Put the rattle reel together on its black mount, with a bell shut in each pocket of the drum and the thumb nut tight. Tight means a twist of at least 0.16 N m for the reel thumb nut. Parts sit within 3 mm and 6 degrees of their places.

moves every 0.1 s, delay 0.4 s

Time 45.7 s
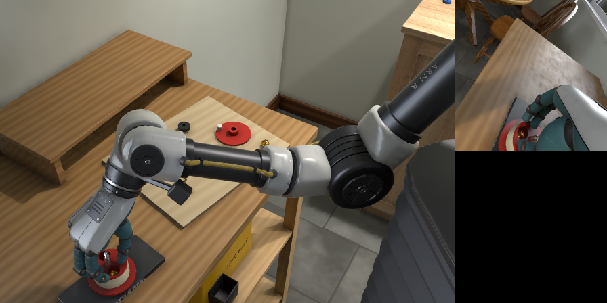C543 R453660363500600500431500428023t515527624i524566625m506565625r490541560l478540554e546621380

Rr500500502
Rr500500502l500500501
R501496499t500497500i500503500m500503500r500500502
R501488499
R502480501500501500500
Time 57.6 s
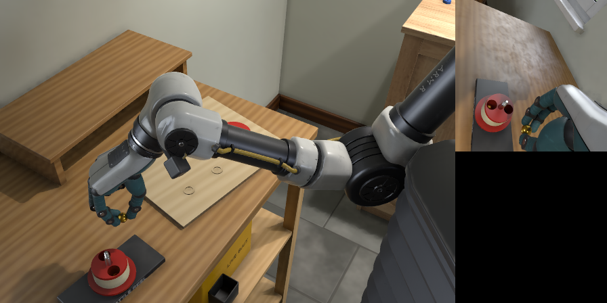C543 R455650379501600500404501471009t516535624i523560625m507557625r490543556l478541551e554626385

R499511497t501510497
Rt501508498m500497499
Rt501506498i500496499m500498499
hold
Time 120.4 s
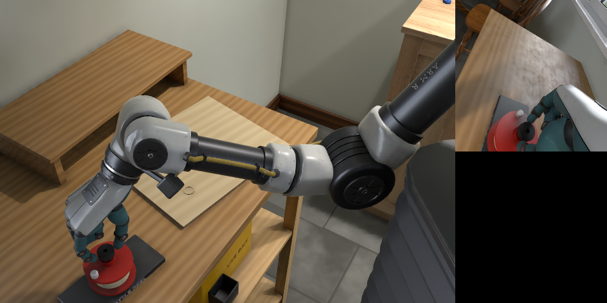C543 R451655367500600500418500442018t513524625i517569625m507545569r491541562l479540556e546621380

Rt508511500i494489498
Rt510507500
Ri495493498
Rt509505499i495494497
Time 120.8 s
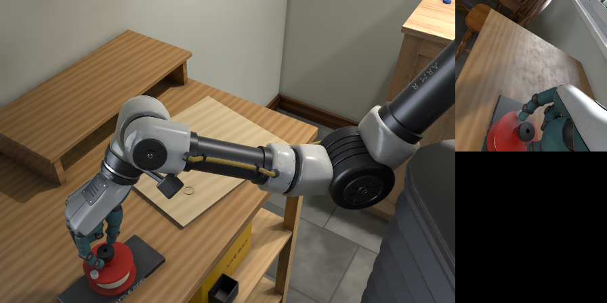C543 R451655367500600500418500442006t498532625i531562626m507545569r491541562l479540557e546621380

Rt509505499i494494497
Rt510505499i494494497
Rt511506498i494494497
Rt511507498i494493497
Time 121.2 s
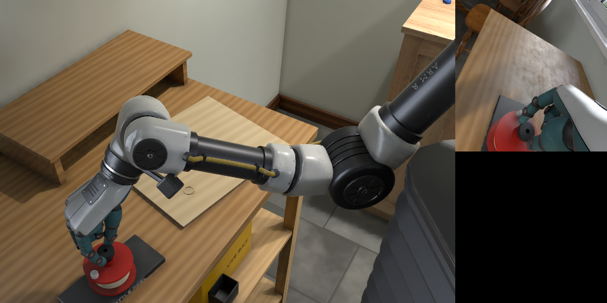C543 R451655367500600500418500442002t502534625i528559626m507545569r491541562l479539557e546621380

Rt511508497i494493497
Rt510509497i495492497
Rt505500500i496501500
Rt503497500i498503500
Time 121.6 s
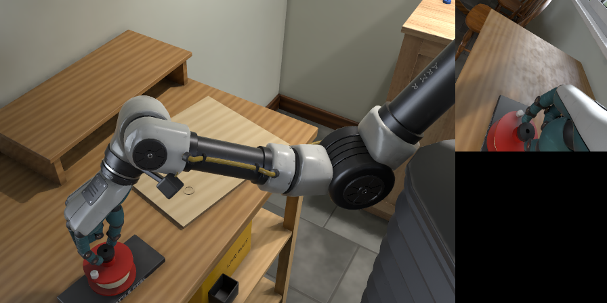C543 R451655367500600500419500442008t507530625i522563626m507545569r491541562l479539557e546621380

Rt501495500i499505500
Rt499497500i502504500
Rt493499500i508501500
Rt487504500i513497500
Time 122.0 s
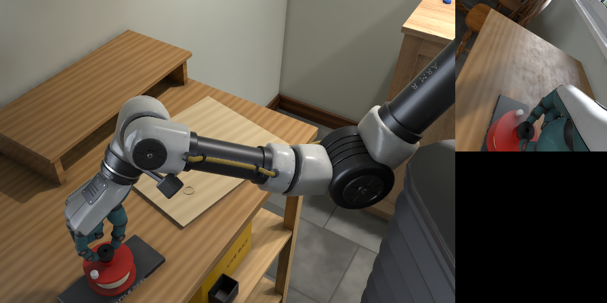C543 R451655367500600500418500442012t513528625i515566625m507545569r491541562l479539557e546621380

Rt485507500i514493500
Rt490509500i509492500
Rt498509499i502491499
Rt506511499i496490498
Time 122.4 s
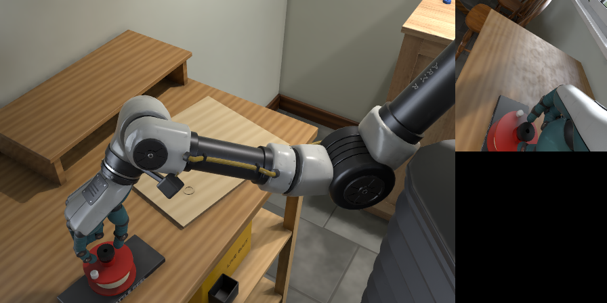C543 R451655367500600500418500442017t510524625i520569625m507545569r491541562l479539557e546621380

Rt509511499i494490497
Rt509505500i495493498
Ri495494498
Rt509504500i495494498
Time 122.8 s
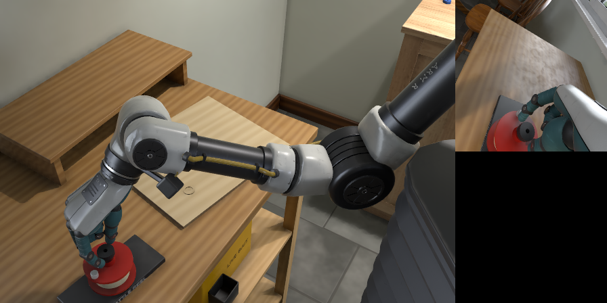C543 R451655367500600500418500442003t499534625i530560625m507545569r491541562l479539557e546621380

Rt510505499i494494498
Rt511505498i494494497
Rt511506498i493494497
Rt512507498i494493497
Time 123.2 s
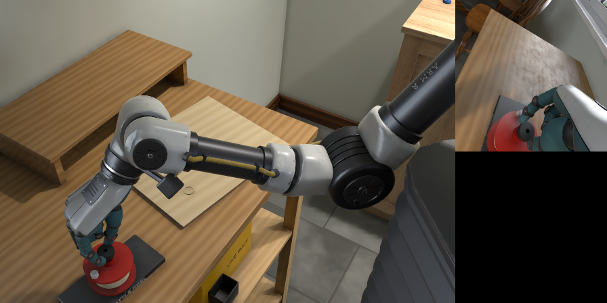C543 R451655367500600500418500442003t502534625i527560625m507545569r491541562l479539557e546621380

Ri495492498
Rt509510498i497491498
Rt503499500i497502500
Rt502496500i499505500
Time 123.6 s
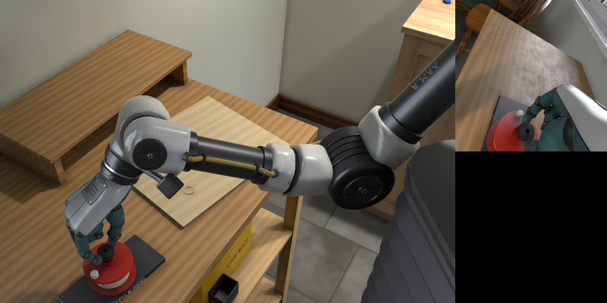C543 R451655367500600500419500442009t508530625i521564625m507545569r491541562l479539557e546621380

Rt500495500
Rt496497500i505503500
R501499499t489501500i511499500
Rt485506500i514494500
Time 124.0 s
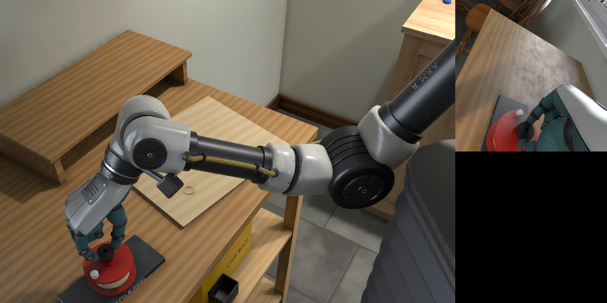C543 R451655367500600500418500442012t513528625i515566626m507545569r491541562l479539557e546621380

Rt487508499i512493500
Rt495509499i505492499
Rt504511499i498491498
Rt508511499i494489497
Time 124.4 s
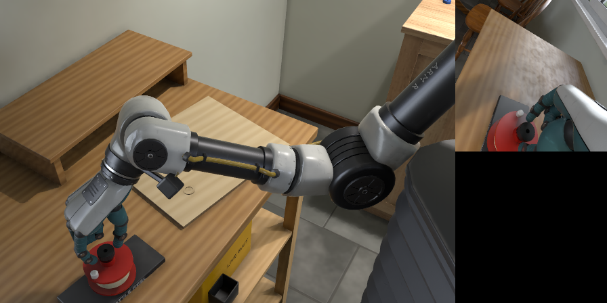C543 R451655367500600500418500442017t507525625i523569626m507545569r491541562l479539557e546621380

Rt510507500i495492498
hold
Rt509504500i495494498
Rt509505499i494494498
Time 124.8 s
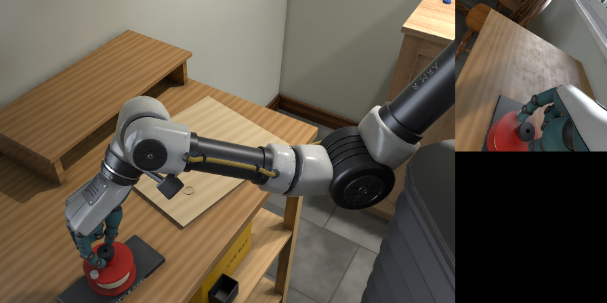C543 R451655367500600500418500442002t500535625i530559625m507545569r491541562l479539557e546621380

Rt510505498i493495497
Rt511506498i493494497
Rt512507498i494493497
Rt511508498i495492498
